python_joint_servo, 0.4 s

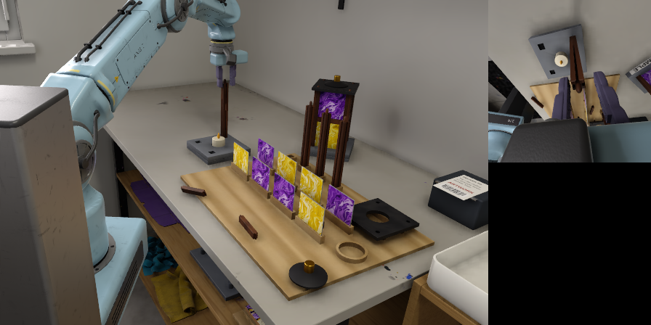R joints 16 58 -4 45 -24 91 -79, 719 -206 199, 1 -1 -100, 55 -84 1, 30. Torso joints 593. Base. Camera -494 -298 504, 91 1 -42, 3 -100 3
arm.servo_j([0.280, 1.015, -0.064, 0.784, -0.422, 1.593, -1.379])
arm.gripper.move(0.030)
torso.move(0.593)
base.move(0.000, 0.000, 0.000)

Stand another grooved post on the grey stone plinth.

arm.servo_j([0.310, 0.955, -0.079, 0.733, -0.475, 1.739, -1.471])
